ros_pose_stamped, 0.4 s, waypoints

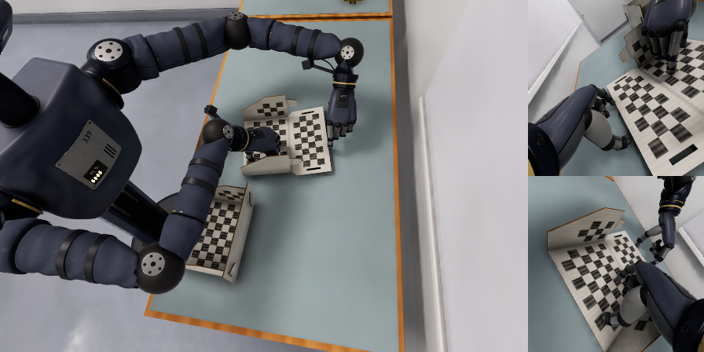R 424 234 16, 0 0 -100, 64 77 0, 47, tips 14 4 123, 15 89 124, 6 43 74, -10 41 66, -21 39 60. L 589 340 21, -7 -12 -99, -22 97 -10, 47, tips 15 -5 123, 14 -89 124, 6 -44 74, -10 -40 66, -21 -39 60. Camera 685 -177 764, -28 39 -88, 93 34 -14
right_pose: {position: {x: 0.4244, y: 0.2336, z: 0.0157}, orientation: {x: -0.341, y: -0.940, z: 0.000, w: 0.001}}
right_gripper: {position: 0.0470}
right_thumb: {thumb_x: 0.0136, thumb_y: 0.0042, thumb_z: 0.1234}
right_index: {index_x: 0.0150, index_y: 0.0892, index_z: 0.1239}
right_middle: {middle_x: 0.0059, middle_y: 0.0431, middle_z: 0.0745}
right_ring: {ring_x: -0.0099, ring_y: 0.0407, ring_z: 0.0663}
right_little: {little_x: -0.0209, little_y: 0.0393, little_z: 0.0596}
left_pose: {position: {x: 0.5892, y: 0.3400, z: 0.0214}, orientation: {x: 0.110, y: -0.991, z: 0.057, w: 0.044}}
left_gripper: {position: 0.0466}
left_thumb: {thumb_x: 0.0148, thumb_y: -0.0046, thumb_z: 0.1234}
left_index: {index_x: 0.0136, index_y: -0.0885, index_z: 0.1237}
left_middle: {middle_x: 0.0060, middle_y: -0.0438, middle_z: 0.0744}
left_ring: {ring_x: -0.0100, ring_y: -0.0404, ring_z: 0.0662}
left_little: {little_x: -0.0214, little_y: -0.0392, little_z: 0.0596}

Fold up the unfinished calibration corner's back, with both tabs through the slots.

right_pose: {position: {x: 0.4248, y: 0.2314, z: 0.0000}, orientation: {x: -0.342, y: -0.940, z: 0.006, w: 0.000}}
right_gripper: {position: 0.0319}
right_thumb: {thumb_x: 0.0147, thumb_y: 0.0148, thumb_z: 0.1235}
right_index: {index_x: 0.0160, index_y: 0.0790, index_z: 0.1242}
right_middle: {middle_x: 0.0059, middle_y: 0.0430, middle_z: 0.0745}
right_ring: {ring_x: -0.0100, ring_y: 0.0409, ring_z: 0.0662}
right_little: {little_x: -0.0206, little_y: 0.0393, little_z: 0.0597}
left_pose: {position: {x: 0.5850, y: 0.3389, z: 0.0239}, orientation: {x: 0.135, y: -0.982, z: 0.112, w: 0.068}}
left_gripper: {position: 0.0471}
left_thumb: {thumb_x: 0.0147, thumb_y: -0.0045, thumb_z: 0.1234}
left_index: {index_x: 0.0174, index_y: -0.0892, index_z: 0.1248}
left_middle: {middle_x: 0.0060, middle_y: -0.0439, middle_z: 0.0744}
left_ring: {ring_x: -0.0100, ring_y: -0.0405, ring_z: 0.0663}
left_little: {little_x: -0.0204, little_y: -0.0392, little_z: 0.0596}
